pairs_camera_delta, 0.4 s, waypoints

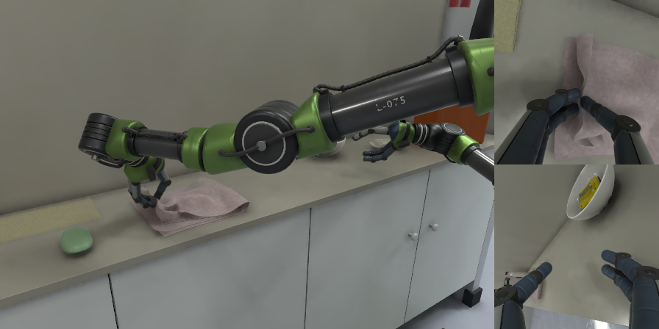R 358 -55 1148, -83 28 49, 55 61 58, 70, tips 0 -44 145, 12 43 147, -12 43 147. L -234 85 901, -5 73 68, 81 -37 46, 0, tips 0 13 145, 12 -3 147, -12 -2 146. Camera 436, -1 -94 -35

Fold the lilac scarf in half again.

R: position x=+0 y=+0 z=+0 grip=-1 thumb thumb_x=+0 thumb_y=+0 thumb_z=+0 index index_x=+0 index_y=+0 index_z=+0 middle middle_x=+0 middle_y=+0 middle_z=+0 | L: position x=+20 y=-37 z=-4 rotation rx=-5.5 ry=+4.1 rz=-2.2 thumb thumb_x=+0 thumb_y=-8 thumb_z=-3 index index_x=+0 index_y=+8 index_z=-3 middle middle_x=+0 middle_y=+4 middle_z=-2
